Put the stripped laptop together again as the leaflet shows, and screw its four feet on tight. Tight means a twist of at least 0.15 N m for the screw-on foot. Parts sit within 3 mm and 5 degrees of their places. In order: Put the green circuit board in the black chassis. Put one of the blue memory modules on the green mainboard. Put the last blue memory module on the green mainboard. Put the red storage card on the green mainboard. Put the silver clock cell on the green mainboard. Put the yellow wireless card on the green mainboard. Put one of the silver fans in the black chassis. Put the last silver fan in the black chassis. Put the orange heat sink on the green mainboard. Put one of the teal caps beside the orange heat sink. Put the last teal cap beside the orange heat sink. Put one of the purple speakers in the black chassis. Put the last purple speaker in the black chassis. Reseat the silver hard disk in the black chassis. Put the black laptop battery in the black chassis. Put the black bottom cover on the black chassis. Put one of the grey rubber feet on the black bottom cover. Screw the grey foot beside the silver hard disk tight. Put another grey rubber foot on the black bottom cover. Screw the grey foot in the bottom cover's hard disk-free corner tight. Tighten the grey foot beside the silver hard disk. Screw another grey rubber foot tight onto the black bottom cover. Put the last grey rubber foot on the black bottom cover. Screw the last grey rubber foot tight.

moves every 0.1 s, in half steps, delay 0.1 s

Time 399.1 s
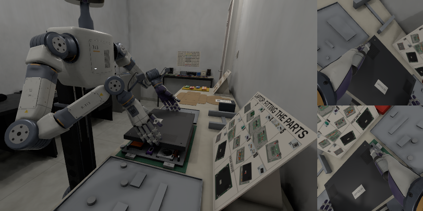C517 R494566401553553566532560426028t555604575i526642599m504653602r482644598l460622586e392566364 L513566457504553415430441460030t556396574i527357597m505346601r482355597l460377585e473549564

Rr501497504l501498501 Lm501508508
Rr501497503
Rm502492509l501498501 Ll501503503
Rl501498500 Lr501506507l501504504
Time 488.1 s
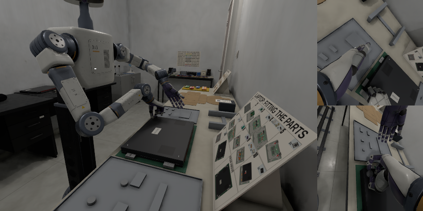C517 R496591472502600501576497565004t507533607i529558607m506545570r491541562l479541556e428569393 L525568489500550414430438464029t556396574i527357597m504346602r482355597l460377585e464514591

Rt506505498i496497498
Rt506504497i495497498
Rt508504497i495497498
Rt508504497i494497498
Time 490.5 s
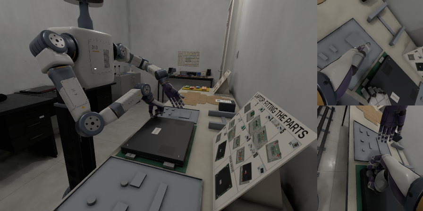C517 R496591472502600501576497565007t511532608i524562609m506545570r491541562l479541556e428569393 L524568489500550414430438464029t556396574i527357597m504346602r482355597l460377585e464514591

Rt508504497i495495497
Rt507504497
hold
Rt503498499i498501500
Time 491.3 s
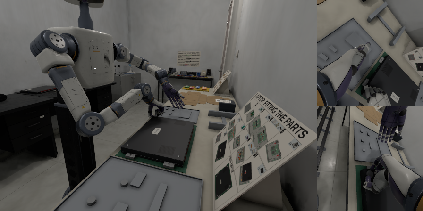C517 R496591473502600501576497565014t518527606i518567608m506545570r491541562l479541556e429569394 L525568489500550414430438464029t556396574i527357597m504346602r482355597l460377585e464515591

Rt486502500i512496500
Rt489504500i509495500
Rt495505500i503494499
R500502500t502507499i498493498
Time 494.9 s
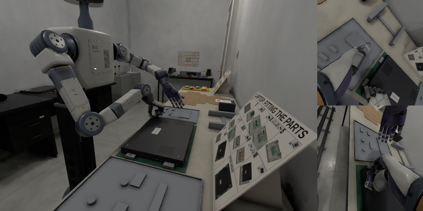C517 R496591472502600501576497565009t518530607i518563608m506545570r491541562l479541556e428569393 L525568489500550414430438464029t556396574i527357597m504346602r482355597l460377585e464515591

R502498501t501497500i500504500
R502498501499500502500t495498500i505502500
Rt489501500i510499500
Rt486502500i512496500
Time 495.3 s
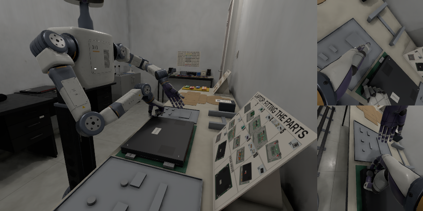C517 R496591472502600501576498565014t514527607i523567608m506545570r491541562l479541556e429569394 L525568489500550414430438464029t556396574i527357597m504346602r482355597l460377585e464515591

Rt490504500i508495500
Rt497505499i502494499
Rt503507499i497493498
Rt505508499i495492498
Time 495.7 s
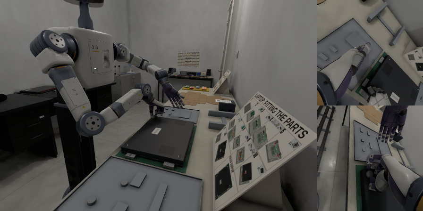C517 R496591472502600501576498565006t505532606i529560607m506545570r491541562l479541556e429569394 L525568489500550414430438464029t556396574i527357597m504346602r482355597l460377585e464514591

Rt506506499i497495499
Rt506505498i497496498
Rt507504498i496497498
Rt508504498i495497498
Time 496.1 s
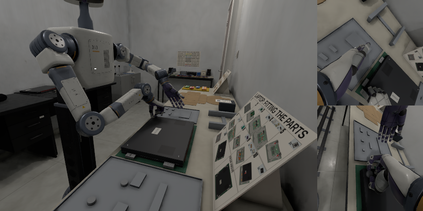C517 R496591472502600501576498565004t506533607i527559608m506545570r491541562l479541556e429569394 L525568489500550414430438464029t556396574i527357597m504346602r482355597l460377585e464514591

Rt510503497i494497497
Rt511503497i494496497
Rt512504497i495495497
Rt511504497i496494497
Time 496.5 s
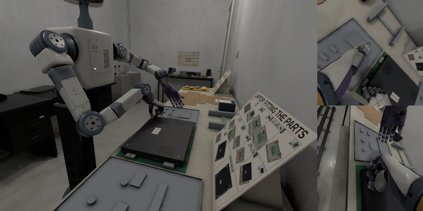C517 R496591472502600501576498565007t511532608i520563609m506545570r491541562l479541556e429568393 L525568489500550414430438464029t556396574i527357597m504346602r482355597l460377585e464515591

Rt509504496
Rt508498499i499501500
Rt507497499i499505500
Rt506496499i499506500
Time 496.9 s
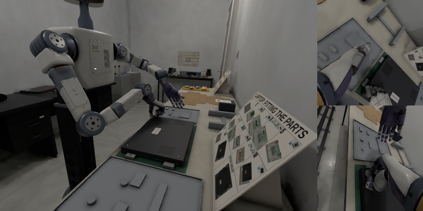C517 R496591472502600501576498565011t518529607i518564608m506545570r491541562l479541556e429569393 L525568489500550414430438464029t556396574i527357597m504346602r482355597l460377585e464515591

Rt498498499i503504500
R500500500t491500500i508500500
Rt487502500i512497500
Rt488503500i510495500
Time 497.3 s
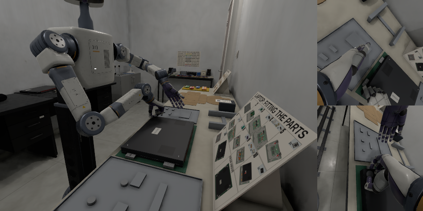C517 R496591472502600501576498565013t511528606i526567608m506545570r491541562l479541556e429569394 L525568489500550414430438464029t556396574i527357597m504346602r482355597l460377585e464515591

Rt494504500i504495500
Rt501506500i499493499
Rt505508499i496492498
Rt506506499i496493498
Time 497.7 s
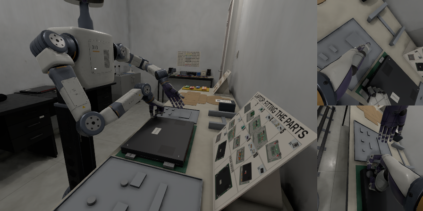C517 R496591472502600501576498565004t506532607i528558607m506545570r491541562l479541556e429569394 L525568489500550414430438464029t556396574i527357597m504346602r482355597l460377585e464514591

hold
Rt506504498i497497498
Rt507504498i496497498
Rt509504498i495498498
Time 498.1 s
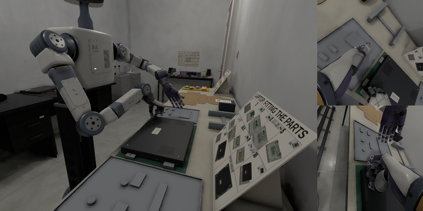C517 R496591472502600501576498565004t507533607i527559608m506545570r491541562l479541556e429569394 L525568489500550414430438464029t556396574i527357597m504346602r482355597l460377585e464514591

Rt510503497i494497497
Rt511503497i494496497
Rt512504497i495495497
hold
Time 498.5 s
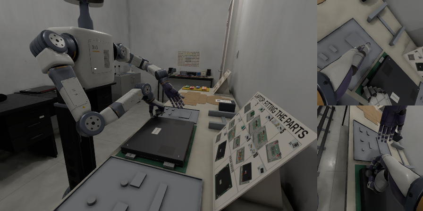C517 R497591471502600501576498565007t511532607i520563608m506545570r491541562l479541556e429568393 L525568489500551414430438464029t556396574i527357597m504346602r482355597l460377585e464515591

Rt508497499i498500500
Rt508497499i499503500
Rt507496499i499506500
Rt501498499i501504500
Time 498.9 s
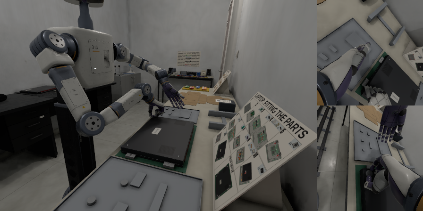C517 R496591472502600501576498565012t520528607i518565608m506545570r491541562l479541556e429569394 L524568489500550414430438464029t556396574i527357597m504346602r482355597l460377585e464515591

Rt494499500i506502500
R501498498t488501500i511498500
Rt486503500i511496500
Rt491504500i507495500
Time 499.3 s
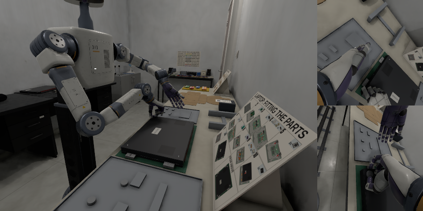C517 R496591472502600501576498565012t508528606i528565608m506545570r491541562l479541556e429569394 L525568489500550414430438464029t556396574i527357597m504346602r482355597l460377585e464515591

Rt498505499i501494499
Rt504507499i497492498
Rt505508499i495492498
Rt506506499
